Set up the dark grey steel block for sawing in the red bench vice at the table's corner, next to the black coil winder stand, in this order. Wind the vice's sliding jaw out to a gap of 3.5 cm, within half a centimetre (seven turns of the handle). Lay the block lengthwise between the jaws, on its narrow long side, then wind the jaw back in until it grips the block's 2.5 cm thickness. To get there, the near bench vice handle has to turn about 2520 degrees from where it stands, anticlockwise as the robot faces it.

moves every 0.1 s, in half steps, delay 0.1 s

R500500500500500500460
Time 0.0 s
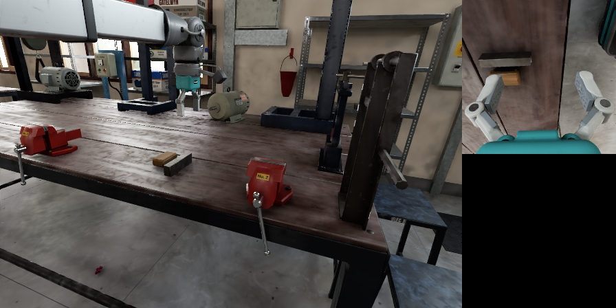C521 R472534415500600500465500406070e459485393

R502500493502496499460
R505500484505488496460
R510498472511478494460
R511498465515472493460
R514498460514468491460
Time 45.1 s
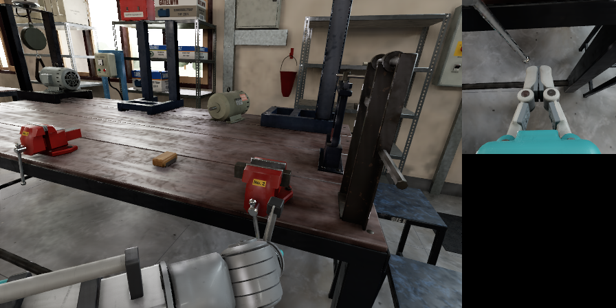C521 R522589349530554579594500465000e485562300

hold
hold
hold
hold
R498490501506500498500
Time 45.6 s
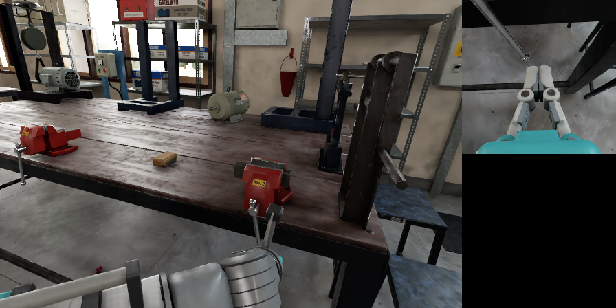C521 R522591349530553580594500465000e485565300

R497478503513500494500
R496466506520500491500
R496458508526500489500
R498452513528500489500
R499452521528500489500
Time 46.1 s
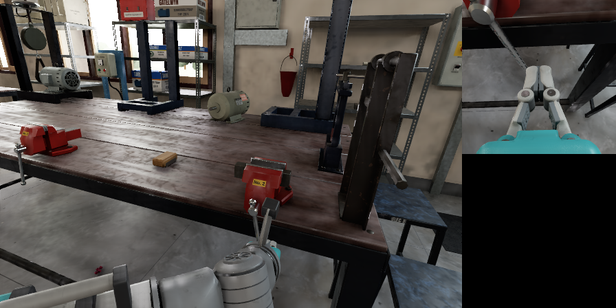C521 R521584350533539586594500465000e482565298

R504460539523498492500
R511470551517498494500
R516486556508500497500
R514504550498500501500
R497526535485500505500
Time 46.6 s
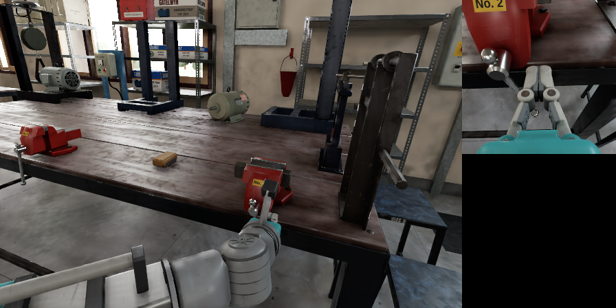C521 R523576362534522591594500465000e484565305

R473542520475500508500
R453536516480500509500
R446520520487500506500
R439502524498500501500
R435484526509498495500
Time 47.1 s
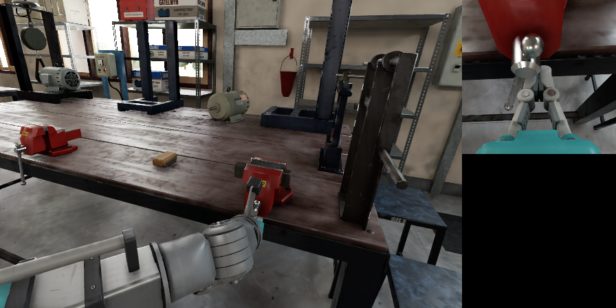C521 R515583368533537587593500464000e479565312

R444464523521498493500
R463448516528498491500
R488440508534498487500
R508436499534500487500
R534448489528500489500
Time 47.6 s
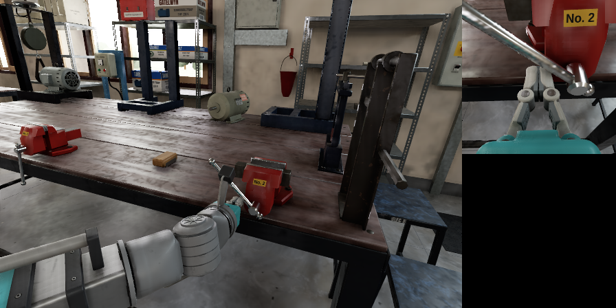C521 R506572372534514593594500465000e468565313

R549460482520500491500
R560480478
R564498477502500499500
R562520477491502503500
R551538481479502507500
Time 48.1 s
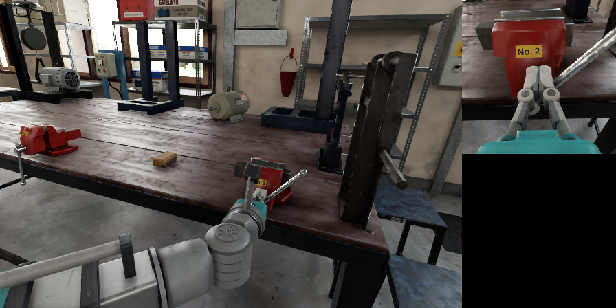C521 R519567367534503594594500466000e479565310

R530552488472500511500
R511558496468500513500
R487556506468502513500
R466550513472500509500
R447534519479500507500
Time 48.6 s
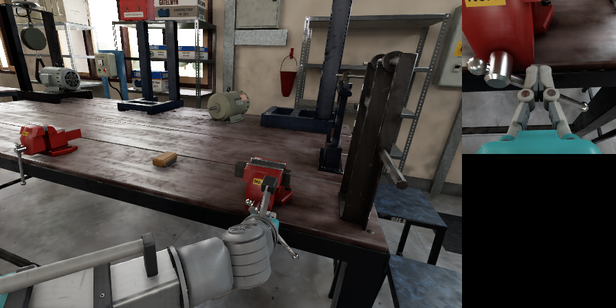C521 R522580367534530589594500465000e485565310

R438518523
R436496523502498499500
R435478526513496496500
R448458521525498492500
R467444515530498488500
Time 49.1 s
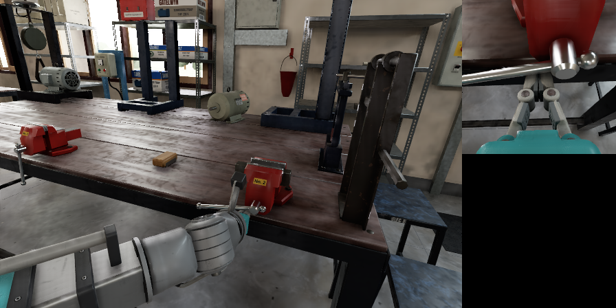C521 R508580372534531589594500465000e472565315

R493438504534498487500
R516436497534500487500
R538448487528500491500
R551462481521500493500
R562480477
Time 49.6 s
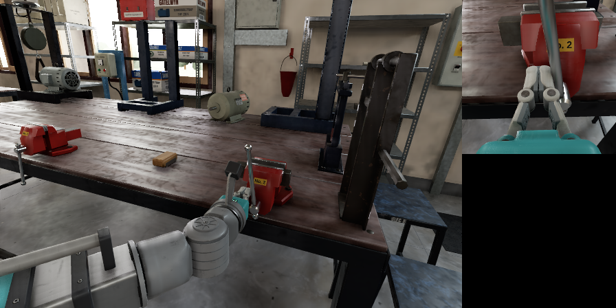C521 R511567372534503594594500465000e471565313

R566496476
R564514477492502503500
R556530479483502506500
R543544484475500508500
R530556490470500512500
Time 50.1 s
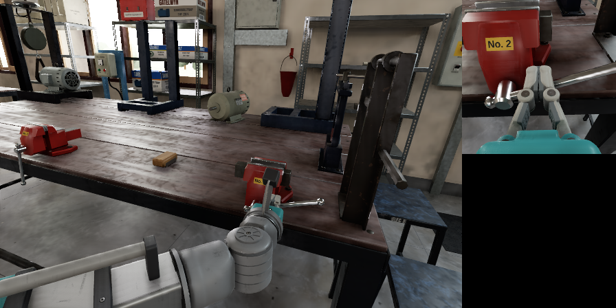C521 R526570366535509593594500465000e486565309

R515560495466500513500
R500560500466500513500
R487560504466502513500
R476558510466502511500
R463550514470500510500
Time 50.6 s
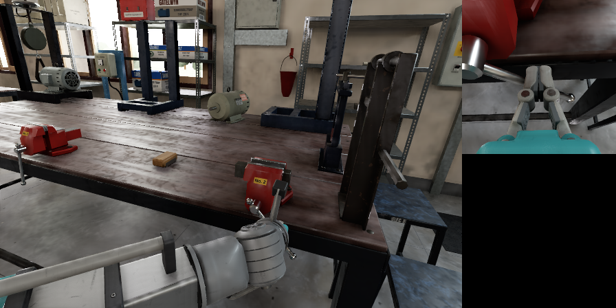C521 R527585366532541585594500465000e490565312

R451538518476500510500
R451524518484500508500
R458514518
R465504514
R472500511
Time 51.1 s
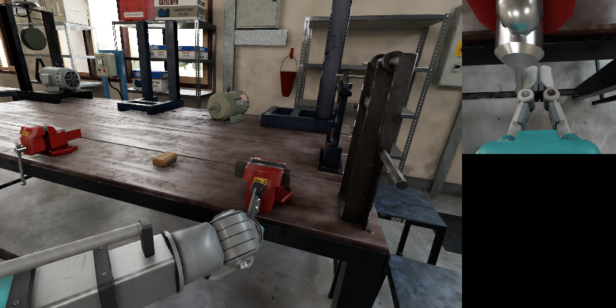C521 R516593370529556578594500465000e481565319

R485498507
hold
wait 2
R493496504
R489496506
R487494506502498499500
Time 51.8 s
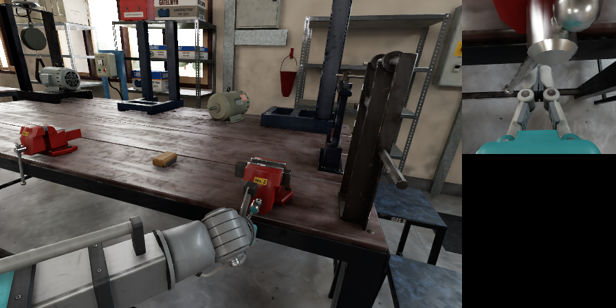C521 R513593371529556578594500465000e478565319

R487496506504498499500
R485494507
R484494508504500499500
R484494508504500499500
R484492508504498499500
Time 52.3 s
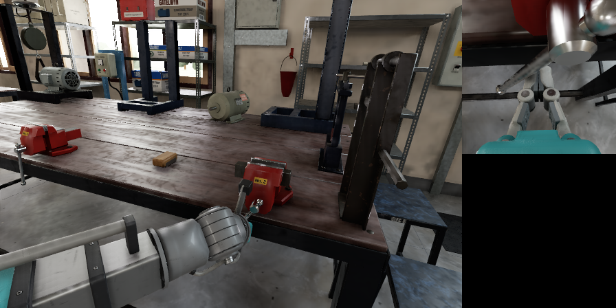C521 R511592372530554578593500464000e475565320

R484492508506498498500
R484492508
R484490508506498498500
R482490508506498498500
R482490508506498498500
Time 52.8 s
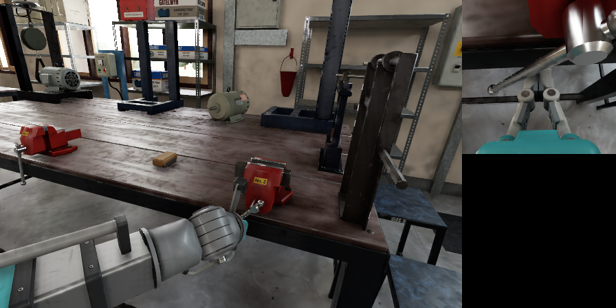C521 R509591373531552580593499464000e473565320

R482488508506498500500
R480488509508498499500
R500500500497500499500
hold
hold
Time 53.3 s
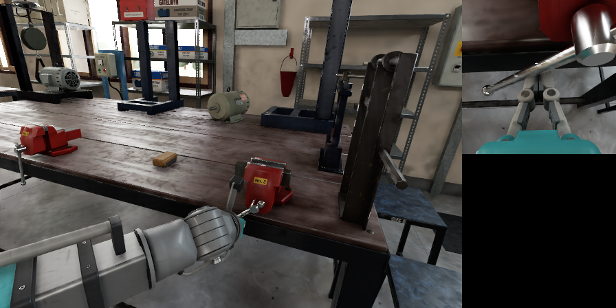C521 R507589374532549581593499464000e471565320

hold
hold
hold
R506504494499498504500
R513510481496498508500
R507512464494498506500
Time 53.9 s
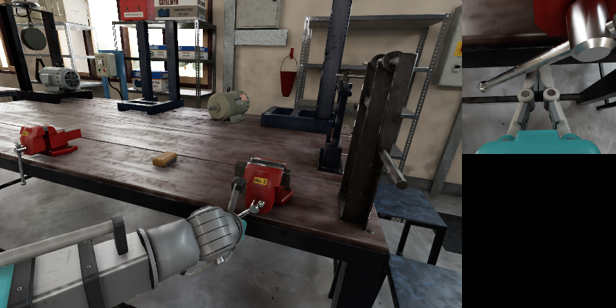C521 R508591372530552580594500465000e472565319

R492510450493500504540
R483508442494500502540
R481504443496500501540
R481502449498500501540
R484500457500500500540
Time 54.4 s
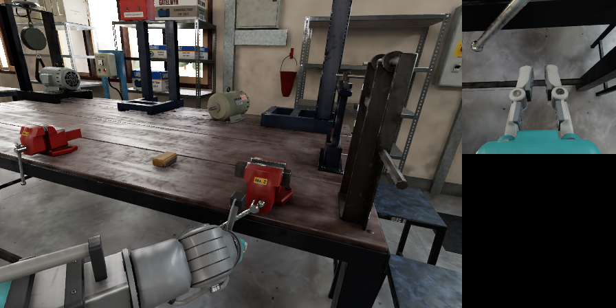C521 R506593358528557578594501465016e471565309

R487500468500500500540
R492500477500500500540
R496500489500500500533
hold
hold
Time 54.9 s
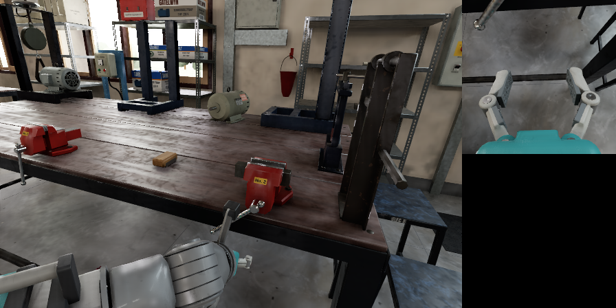C521 R503593351528556578594501465059e467565302

hold
hold
hold
hold
hold
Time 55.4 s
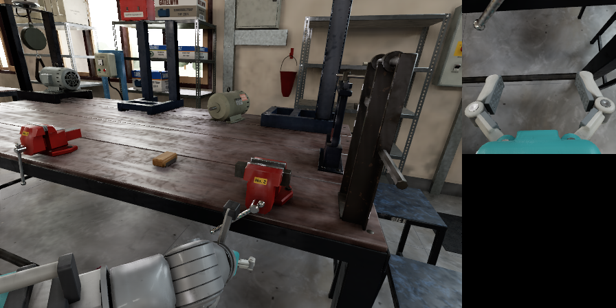C521 R503593351528557578594501465070e467565302

hold
hold
hold
hold
hold
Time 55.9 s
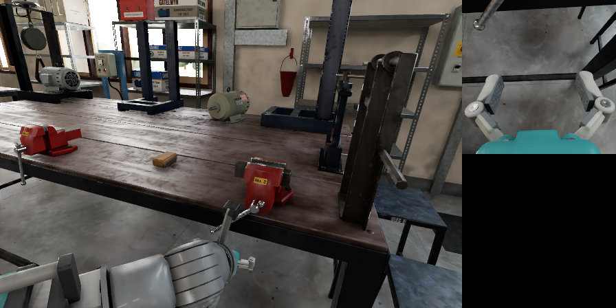C521 R503593351528557578594501465070e467565302

done
